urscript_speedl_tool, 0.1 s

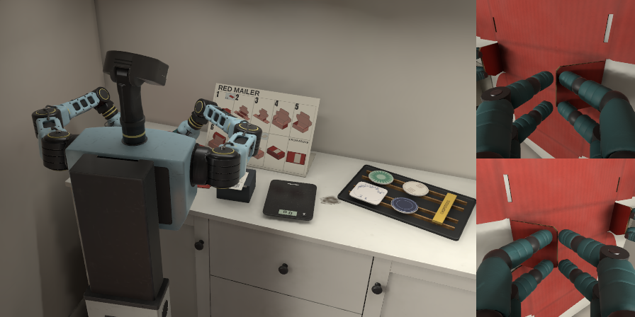R -230 993 1740, -56 82 11, -80 -57 17, 5, tips 19 -11 131, 19 11 131, -19 10 131, -19 -11 131. L -399 992 1776, 56 82 -11, -80 57 16, 5, tips 19 11 131, 19 -10 131, -19 -10 131, -19 10 131. Base. Camera 1056, 1 51 86, 100 -1 0

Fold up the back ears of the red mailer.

speedl(in_tool([-0.005, -0.015, 0.066, 0.00, 0.00, 0.00]), a=5) # right
rq_move(243) # right
set_thumb([0.000, 0.000, 0.000]) # right
set_index([0.000, 0.000, 0.000]) # right
set_middle([0.000, 0.000, 0.000]) # right
set_ring([0.000, 0.000, 0.000]) # right
speedl(in_tool([0.000, 0.019, 0.060, 0.00, 0.00, 0.00]), a=5) # left
rq_move(242) # left
set_thumb([0.000, 0.000, 0.000]) # left
set_index([0.000, 0.000, 0.000]) # left
set_middle([0.000, 0.000, 0.000]) # left
set_ring([0.000, 0.000, 0.000]) # left
set_base([0.000, 0.000, 0.00])
